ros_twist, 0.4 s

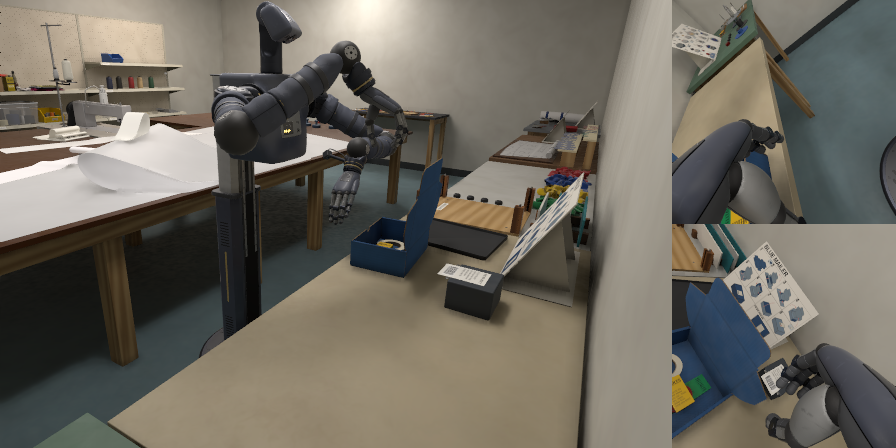R 516 -201 1178, 1 0 -100, 91 42 0, 31, tips 15 24 124, 21 70 125, 4 70 126, -13 71 121, -28 72 109. L 328 -42 910, 1 0 -100, -7 100 0, 96, tips 15 12 123, 21 -106 124, 4 -107 126, -13 -107 122, -27 -103 103. Base. Camera 888 -1237 1347, -41 85 -34, 90 44 3

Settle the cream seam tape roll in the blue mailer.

right_twist: {linear: {x: 0.000, y: 0.000, z: 0.000}, angular: {x: 0.00, y: 0.00, z: 0.00}}
right_gripper: {position: 0.031}
right_thumb: {thumb_x: 0.000, thumb_y: 0.000, thumb_z: 0.000}
right_index: {index_x: 0.000, index_y: 0.000, index_z: 0.000}
right_middle: {middle_x: 0.000, middle_y: 0.000, middle_z: 0.000}
right_ring: {ring_x: 0.000, ring_y: 0.000, ring_z: 0.000}
right_little: {little_x: 0.000, little_y: 0.000, little_z: 0.000}
left_twist: {linear: {x: 0.000, y: 0.001, z: 0.001}, angular: {x: 0.00, y: 0.00, z: 0.00}}
left_gripper: {position: 0.095}
left_thumb: {thumb_x: 0.000, thumb_y: 0.000, thumb_z: 0.000}
left_index: {index_x: 0.000, index_y: 0.000, index_z: 0.000}
left_middle: {middle_x: 0.000, middle_y: 0.000, middle_z: 0.000}
left_ring: {ring_x: 0.000, ring_y: 0.000, ring_z: 0.000}
left_little: {little_x: 0.000, little_y: 0.000, little_z: 0.000}
cmd_vel: {linear: {x: -0.003, y: 0.000}, angular: {z: -0.001}}
